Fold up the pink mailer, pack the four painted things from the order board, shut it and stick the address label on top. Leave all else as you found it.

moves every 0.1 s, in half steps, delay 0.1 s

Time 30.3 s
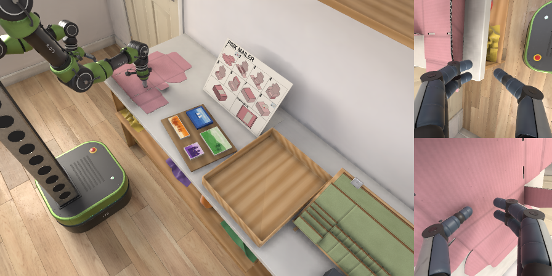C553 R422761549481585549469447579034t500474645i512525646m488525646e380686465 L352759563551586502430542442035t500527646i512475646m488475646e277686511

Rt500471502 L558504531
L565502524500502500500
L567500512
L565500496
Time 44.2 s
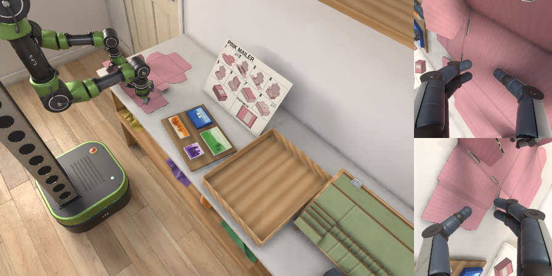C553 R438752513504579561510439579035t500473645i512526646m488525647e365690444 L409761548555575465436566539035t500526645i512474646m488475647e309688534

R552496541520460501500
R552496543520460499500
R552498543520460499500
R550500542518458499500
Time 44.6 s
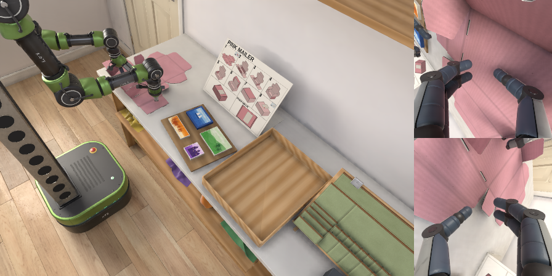C553 R446751520488571569492430571035t500473645i512526646m488525647e375689450 L409761548555575465436566539035t500526645i512474646m488475647e309688534

R548510544516458500500
R545522546514458500500
R538534542508462501500 Lt500529502
R529538535504470501500
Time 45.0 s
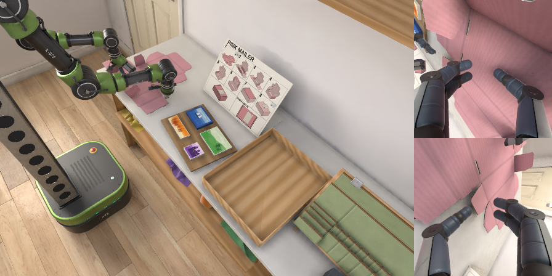C553 R453753528470564570476424560035t500473645i512526646m488525647e389686457 L409761548555575465436566539035t500526645i512474646m488475647e309688534

R517530523500480500500
hold
hold
R500502502
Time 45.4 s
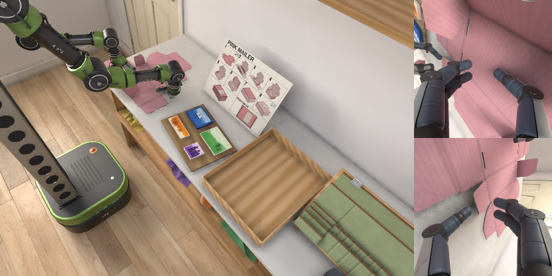C553 R456757531462564567470423556035t500473645i512526646m488525647e399681463 L409761548555576465436565539035t500526645i512474646m488475647e309688534

hold
hold
R495508505
R488516510
R483518518
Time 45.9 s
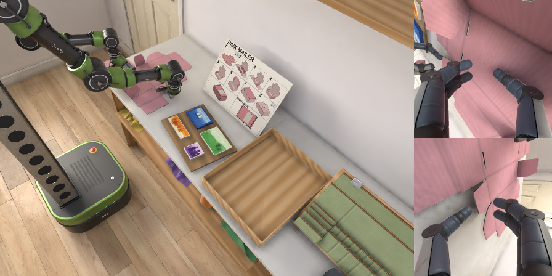C553 R456758531462564567470423556035t500473645i512526646m488525647e399681463 L409761548555576465436566539035t500526645i512474646m488475647e309688534

R480512523
R477506529
R472498534
R472480534
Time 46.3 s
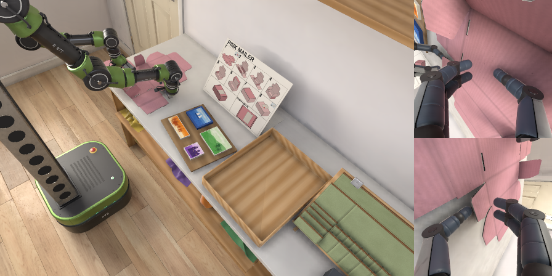C553 R453760535462564567470423556035t500473645i512526646m488525647e399681464 L409761548555576465436566539035t500526645i512474646m488475647e309688534

R472462536 Lt500530502
R467452541
R460452550
R454466560t500501500
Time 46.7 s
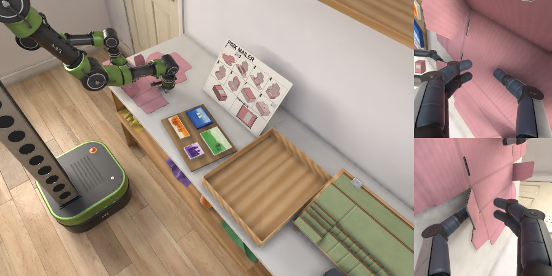C553 R448755540463564567470423557035t500473645i512526646m488525647e395682465 L409761548555576465436566539035t500526645i512474646m488475647e309688534

R451482565
R452506563t500502500
R455522558
R462538547t500502500
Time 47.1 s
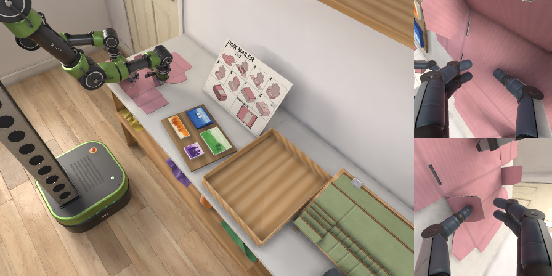C553 R440751550463564567470423557036t500472646i512526646m488525647e392683467 L409761548555575465436566539035t500526645i512474646m488475647e309688534

R470546536
R482546524
R488538514
R495524507
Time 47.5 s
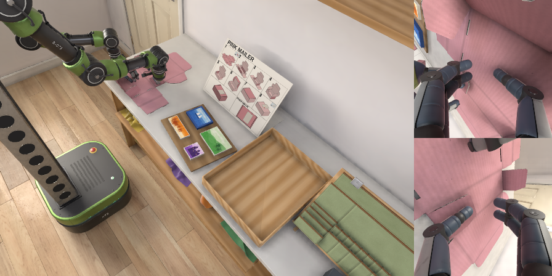C553 R435758557462564567470423556034t500474646i512526646m488525647e392681471 L409761548555575465436566539035t500526645i512474646m488475647e309688534

R498512502t500495501
R503484492500502500500t500492502
R513456482t500490503
R528440464t500490502
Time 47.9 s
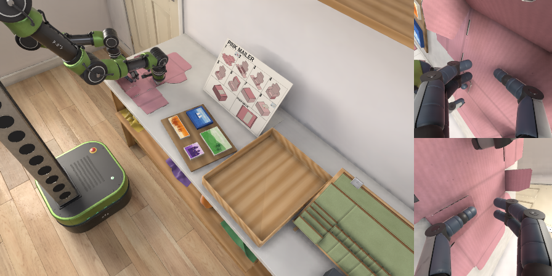C553 R435759557463564567470423556029t500479644i512526646m488525647e393681472 L409761548555575465436566540035t500526645i512474646m488475647e309688534

R540436450t500494501
R546440440 Lt500530501
R549446433500498500500t500501500
R544460412500492500500t500503499
